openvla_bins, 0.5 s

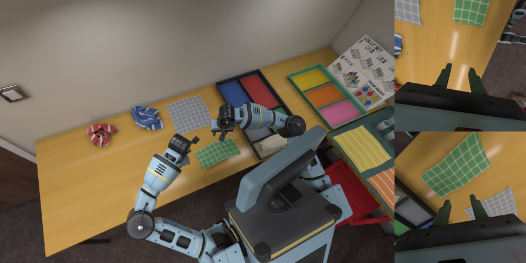R 118 12 1089, -6 42 91, -100 4 -8, 46. L -82 133 979, -7 39 92, 40 85 -33, 40. Base. Camera 1943, 4 -46 -89

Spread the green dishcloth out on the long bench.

128 128 128 128 128 128 106 128 128 128 128 128 128 94 107 134 128
